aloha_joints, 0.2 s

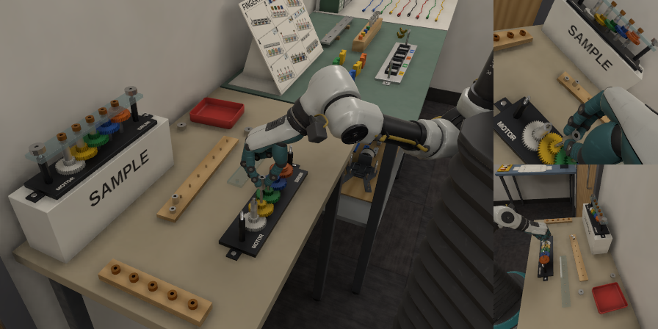R joints -8 9 123 -10 -79 31, 392 -307 100, 6 1 -100, 88 -46 5, 3, tips 15 36 124, 24 53 125, 5 56 125, -10 43 56, -22 42 51. Torso joints 407. Base. Camera 605 302 608, -23 -77 -59, -96 28 0
[-0.134, 0.161, 2.147, -0.166, -1.380, 0.548, 0.04, 0.015, 0.036, 0.124, 0.024, 0.053, 0.125, 0.005, 0.056, 0.125, -0.010, 0.043, 0.056, -0.022, 0.042, 0.051, 0.407, 0.000, 0.000, 0.000]

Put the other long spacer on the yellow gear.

[-0.140, 0.158, 2.133, -0.170, -1.360, 0.551, 0.00, 0.017, 0.047, 0.121, 0.022, 0.046, 0.122, 0.005, 0.050, 0.122, -0.011, 0.042, 0.056, -0.021, 0.041, 0.051, 0.407, 0.000, 0.000, 0.000]
